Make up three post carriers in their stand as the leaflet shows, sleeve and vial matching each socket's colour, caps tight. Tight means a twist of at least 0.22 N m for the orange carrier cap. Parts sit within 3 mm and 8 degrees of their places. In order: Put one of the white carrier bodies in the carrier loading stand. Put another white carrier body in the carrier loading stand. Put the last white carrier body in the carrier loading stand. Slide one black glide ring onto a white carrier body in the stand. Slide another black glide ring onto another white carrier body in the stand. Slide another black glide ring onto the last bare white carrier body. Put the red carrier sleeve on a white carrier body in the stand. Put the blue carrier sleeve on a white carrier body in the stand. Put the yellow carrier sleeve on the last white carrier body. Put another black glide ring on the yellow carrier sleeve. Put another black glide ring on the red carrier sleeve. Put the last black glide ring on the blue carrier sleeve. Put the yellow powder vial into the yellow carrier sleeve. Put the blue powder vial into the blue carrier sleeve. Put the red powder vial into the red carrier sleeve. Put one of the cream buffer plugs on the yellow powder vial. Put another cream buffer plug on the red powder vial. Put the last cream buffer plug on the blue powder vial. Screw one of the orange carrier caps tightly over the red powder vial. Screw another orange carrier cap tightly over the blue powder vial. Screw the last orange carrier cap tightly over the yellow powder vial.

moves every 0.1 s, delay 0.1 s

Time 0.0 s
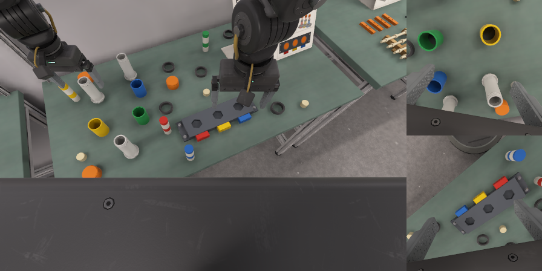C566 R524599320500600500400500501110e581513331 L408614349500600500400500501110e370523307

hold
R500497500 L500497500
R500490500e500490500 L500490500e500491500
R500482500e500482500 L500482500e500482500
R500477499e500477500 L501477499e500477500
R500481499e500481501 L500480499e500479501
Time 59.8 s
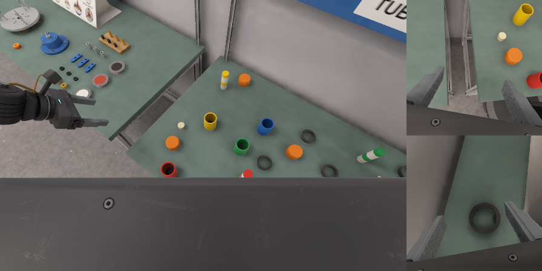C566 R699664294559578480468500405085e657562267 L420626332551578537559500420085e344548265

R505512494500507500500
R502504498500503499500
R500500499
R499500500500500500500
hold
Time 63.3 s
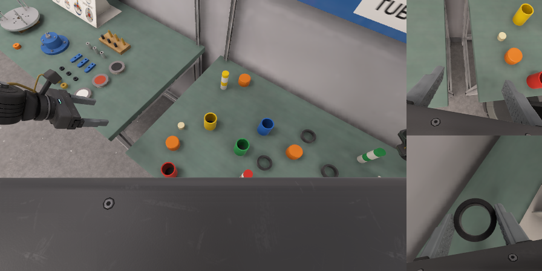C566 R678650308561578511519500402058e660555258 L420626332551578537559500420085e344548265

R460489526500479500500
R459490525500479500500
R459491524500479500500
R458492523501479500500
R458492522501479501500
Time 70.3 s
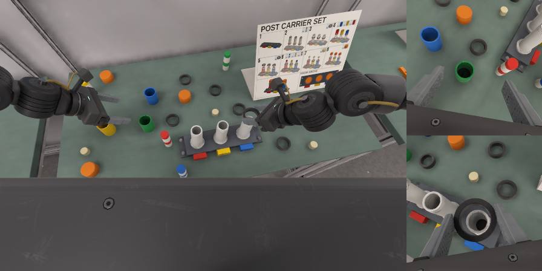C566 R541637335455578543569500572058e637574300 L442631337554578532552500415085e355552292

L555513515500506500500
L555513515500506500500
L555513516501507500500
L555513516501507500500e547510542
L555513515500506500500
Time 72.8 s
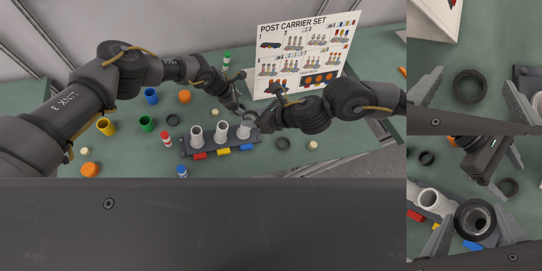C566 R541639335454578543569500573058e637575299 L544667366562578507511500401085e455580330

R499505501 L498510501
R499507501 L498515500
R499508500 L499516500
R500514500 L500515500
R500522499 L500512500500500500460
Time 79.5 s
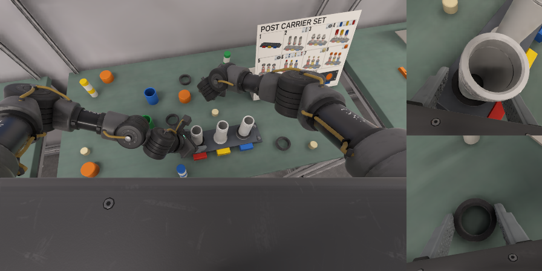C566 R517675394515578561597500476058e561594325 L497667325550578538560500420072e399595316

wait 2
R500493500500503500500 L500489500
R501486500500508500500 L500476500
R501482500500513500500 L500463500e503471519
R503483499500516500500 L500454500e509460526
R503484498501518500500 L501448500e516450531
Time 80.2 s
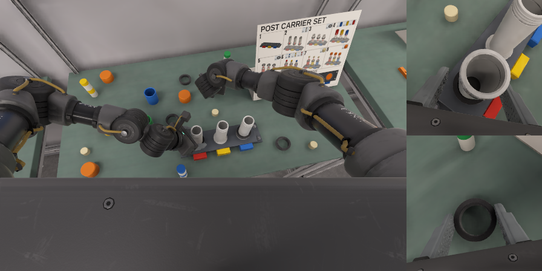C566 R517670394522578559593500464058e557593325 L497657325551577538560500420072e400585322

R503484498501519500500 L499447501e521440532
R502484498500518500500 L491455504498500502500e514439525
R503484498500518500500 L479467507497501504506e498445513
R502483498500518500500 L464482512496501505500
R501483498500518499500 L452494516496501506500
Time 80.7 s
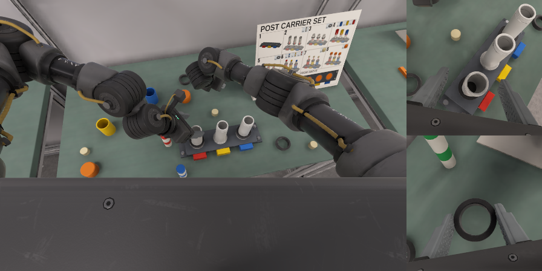C566 R518662393539578549578501437058e546592324 L491635327549580536559500419072e399560330

R500483498500518499500 L446504518496500506500
R500486497500517499500 L447509518496500506500
R501491498500511500500 L448511518496501506500e458493472
L449511518496501506500e462492473
Re498497501 L449511518496501506500e467492474
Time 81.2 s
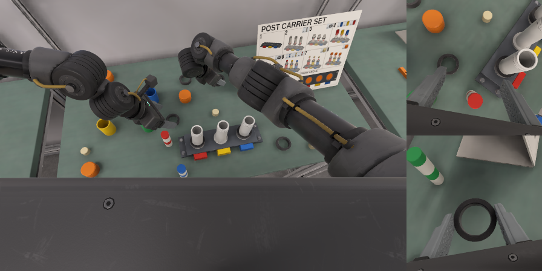C566 R519656392550578538560500420058e538586324 L466638336541586530558501419078e377556317

L448512517495500506500e472494476
R500499500 L447512518496500505500e478493478
L447512518496500505500
L452511516497501505500
L459509514497501505500
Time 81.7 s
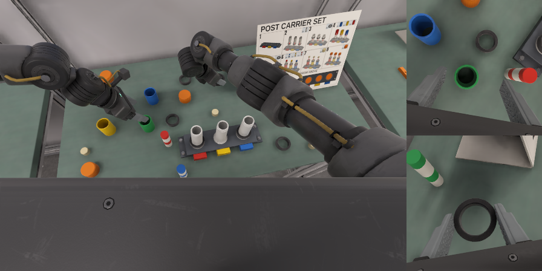C566 R519656392550578538560500420058e537586324 L440644345533592523558500418078e366553306

L468507511497500504500
L476505508498500503500
L487503504
L495501502500500501500
hold
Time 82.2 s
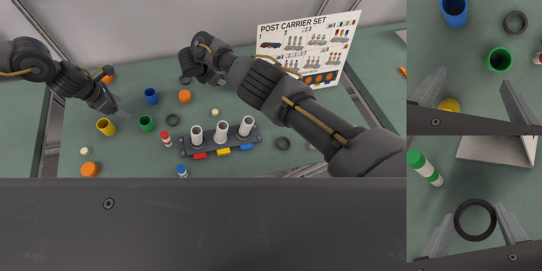C566 R519656392550578538560500420058e537586324 L427647349529594520557500418078e363552304

hold
hold
hold
B502500505
B507500519
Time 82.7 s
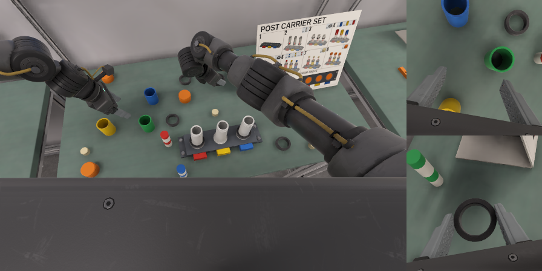C566 R519656392550578538560500420058e537586325 L427647350528594520557500418078e363552304

R499500500 L499500500 B513500538
R497501501 B517501552
B519501556
L497501500 B517501549
B513500535
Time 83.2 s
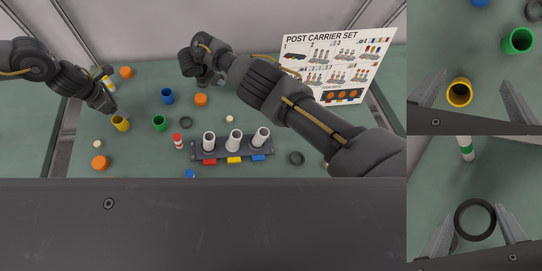C566 R519656392551578538560500420058e535586325 L427647349528594520557500418078e363552302

L503498498 B506500517
R505499498
L504498499
hold
hold
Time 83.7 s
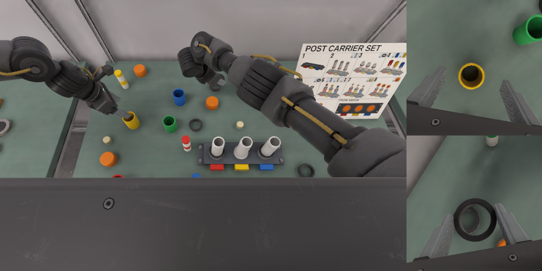C565 R519656392550578538560500420058e536586325 L427647350528594520557500418078e363552304

hold
B496500500
B485500500
B469500500
B456500500
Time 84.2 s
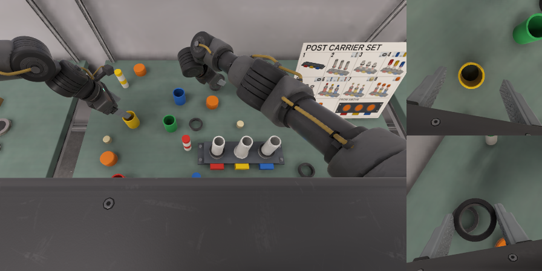C566 R519657391550578537560499420058e537586319 L427648349528594519557499418078e364552299

B448500500
B445500500
B448500500
B459500500
B473500500
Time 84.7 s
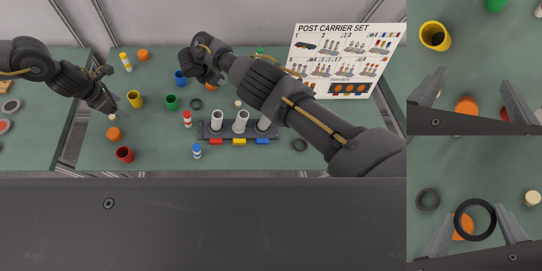C565 R519655393550577538560501420058e537586325 L427646351528594520557501418078e363552305

hold
hold
hold
hold
hold
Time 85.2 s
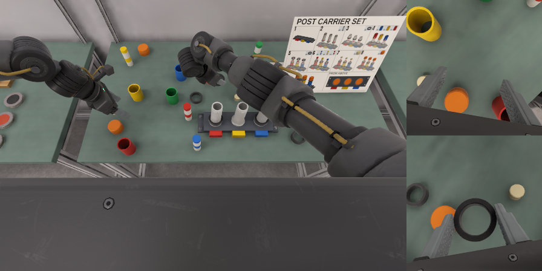C566 R519656391550578537560500420058e537586323 L427647349528594519557500418078e363552303

hold
Re504505499
Re511514497
Re515521494
Re515522493
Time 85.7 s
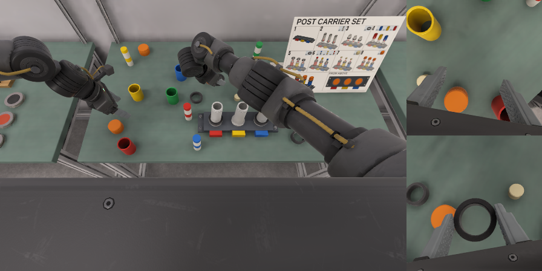C566 R519656392550578537560500420058e540590323 L427647350528594520557500418078e364552304

Re513520492
Re511518492
Re509516492
Re507514493
Re506512493
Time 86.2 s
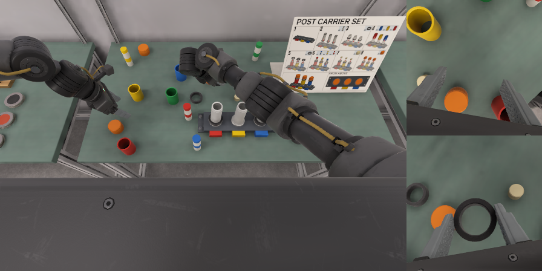C566 R519656392550578537560500420058e545599319 L427647350528594520557500418078e363552304

Re504510494
R503497494500497500500 L500500493499502502500
R507491486500492500500 L500501482498505504500
R512485477500487500500 L500501470496508507500
R517480470500483500500 L501502460494510509500
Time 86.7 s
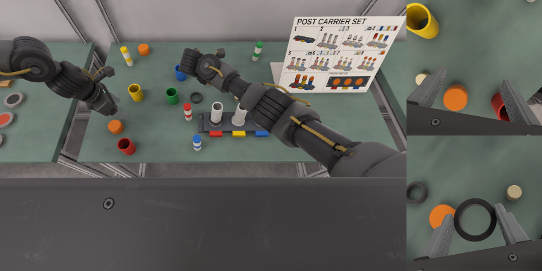C566 R521654388547578541565500424058e556607315 L427647345526595517554500416078e364552304

R519477466500481500500 L501503454494512511500
R519477465500481499500e543527472 L500506453494513512500
R518477465500480499500 L499512457495513512500
R517477465500480499500 L498519463495512511500e518507519
R517478465500480500500 L498523474496510509500
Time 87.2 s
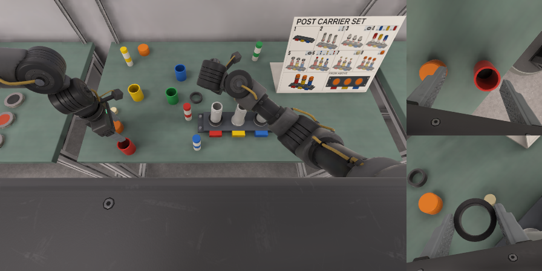C566 R529643372531578554587500450058e575622300 L427651324509599505535501406078e369553310

R518479464500480500500 L498522486497508508500
R518484463501481499500 L499516494498505505500
R518490463501482499500e521518456
R514501470500484499500e522513461
R508511481500487500500
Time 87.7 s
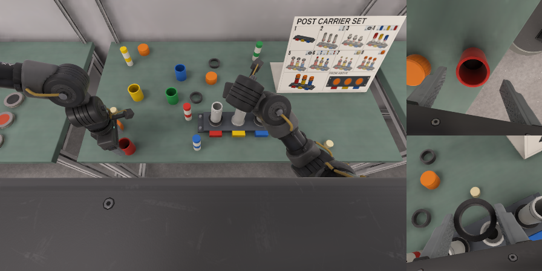C566 R537635353512578562598500481058e585632279 L426659318500600500526500403078e374556315

R504514491500491500500
hold
R500502500
hold
hold
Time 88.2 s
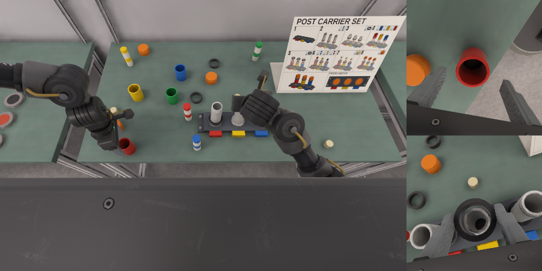C566 R539639350505578563600500491058e588633274 L426659318501600500526500403078e374556314

R499504500 L501505501500500501500
R499508501 L503511503
R500509501 L503517503
R500509501 L501520502
R500514500 L500520500
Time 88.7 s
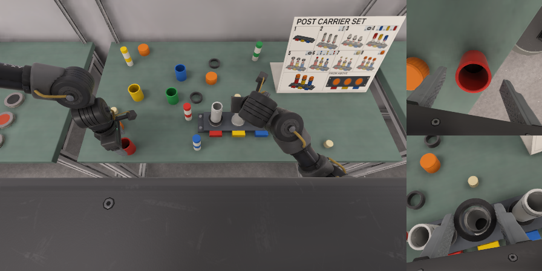C566 R538641350505578563600500491058e590632274 L427663319500600500526500403078e376561316

R500522500 L499516499500500500460
R499532499 L500509499500500500460
R499541500 L501504500500500500460
R500543500 L501501501501500500460
R500540500 L500501501500500500490
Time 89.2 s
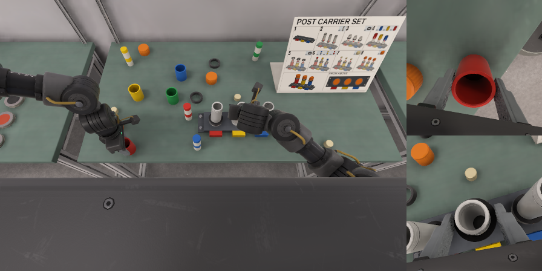C566 R538655351506577563600500491058e604623284 L427669319500600500526500403052e377564316

R500531499 L499501500500500500490
R500521500499500500514 L499501500500500500490
R500512499
R500506499
hold
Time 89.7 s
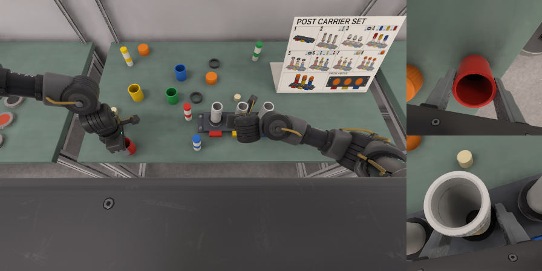C566 R539667350506578563600500491072e608615293 L427669319500600500525500403051e377564316

hold
hold
hold
hold
R499489500 L500489500
R499476500 L504477500
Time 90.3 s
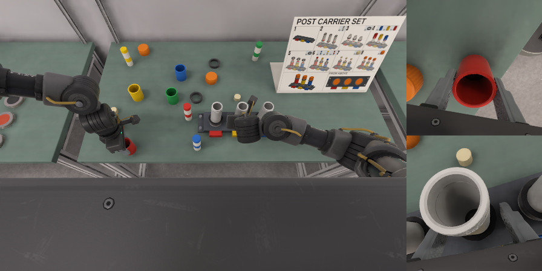C566 R538666350506578563600500491072e607617292 L427668319499600500525500403051e377563315

R499463500 L516470499e509480512
R500456499501500500500 L529473497e523484521
R501449500 L540482497e538491528
R503447501 L544492498500500500500
R510451500500500500500 L538499499
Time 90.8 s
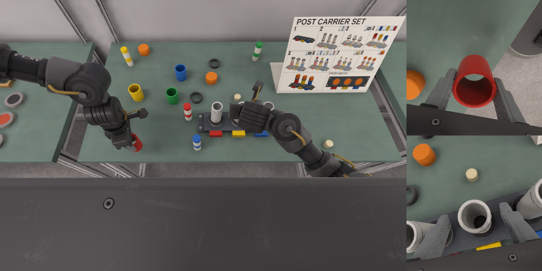C565 R538645350505578563600500491072e591633274 L441657319499600500526500403051e389557325

R518455499 L529501499
R531466496 L515501498
R542474494
R551483494
R552488494
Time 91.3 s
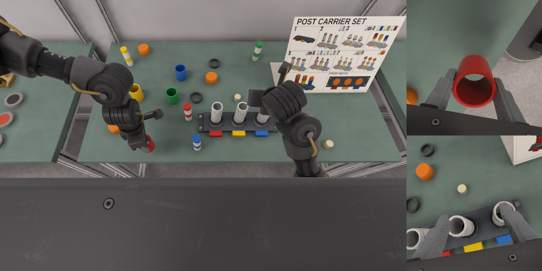C566 R555629348505578562600501492072e580638264 L449658318500600500526500403051e397559329

R549492495
R542493496e508500490
R531494498e539492499
R520494500501500499500e579477512
R516497499e596464519
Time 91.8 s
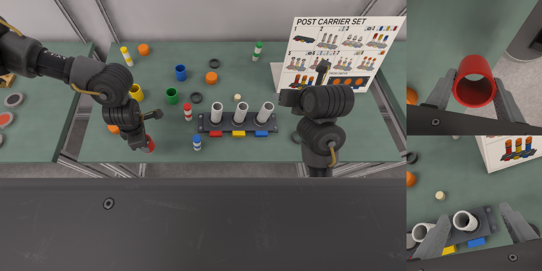C566 R573625346505577563600501492072e594635260 L449658318500600500526500403051e397559329

R512501498e563471514
R505502499499501500500
hold
L498500500
R499499499
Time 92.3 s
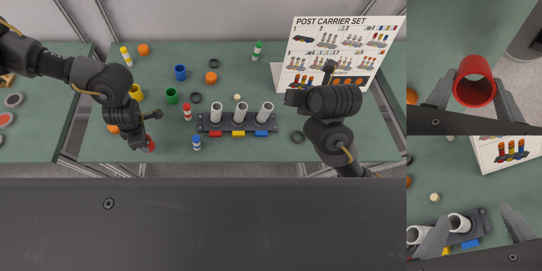C566 R576626346506578563600500491072e610628264 L449658318500600500526500403051e397559329

hold
hold
L502499500
hold
hold
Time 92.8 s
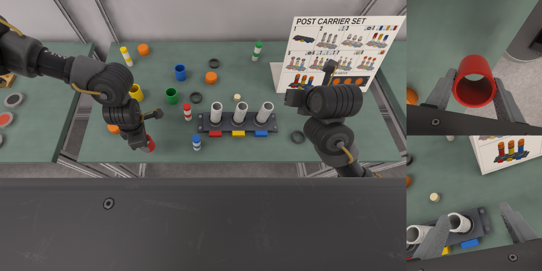C566 R576626346506578563600500491072e610628264 L449658318500600500526500403051e397559329

hold
hold
hold
B506500500
B519500500
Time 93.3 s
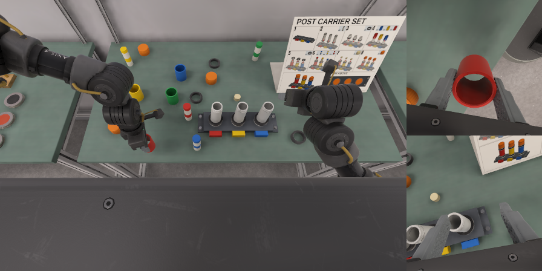C565 R576626346506578563600500491072e610628265 L449657318500600501526501403051e397559330

B534500499
B547500499
B554500500
B555500500
R500500500 B549500499
